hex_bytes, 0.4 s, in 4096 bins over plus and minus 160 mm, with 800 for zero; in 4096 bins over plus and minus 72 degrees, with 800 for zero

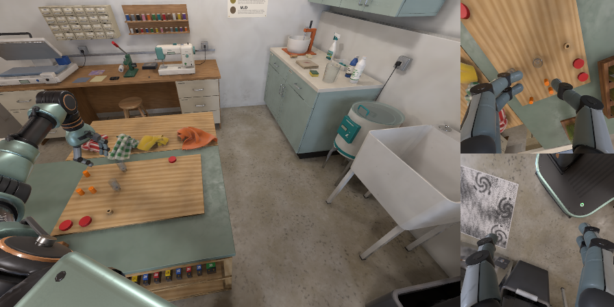R 280 949 -193, -2 98 -18, -50 15 85, 126, tips 0 -75 146, 12 74 147, -12 74 147. L -523 501 503, -1 100 0, -31 0 -95, 45, tips 0 32 146, 12 -31 147, -12 -31 146. Base. Camera 1588, 0 69 72, 100 0 0

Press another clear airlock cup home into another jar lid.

8048027FE8008008000008008008008008008008008008007F18029B0800800800A49800800800800800800800800800800800800
